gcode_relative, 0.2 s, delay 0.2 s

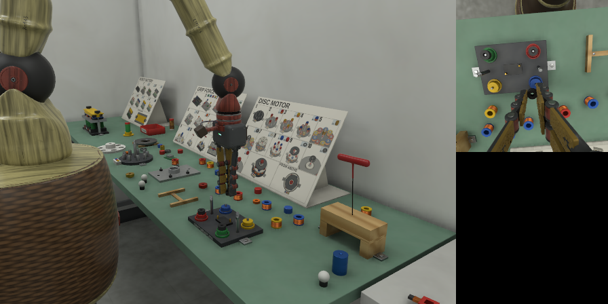R 485 -106 86, 0 1 -100, -10 100 1, 17. Base. Camera 98 -934 449, 40 87 -28, 91 -42 -1

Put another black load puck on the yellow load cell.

G91 G1 X-1.4 Y-30.6 Z-4.3 A0.0 B0.0 C0.6 S0.3
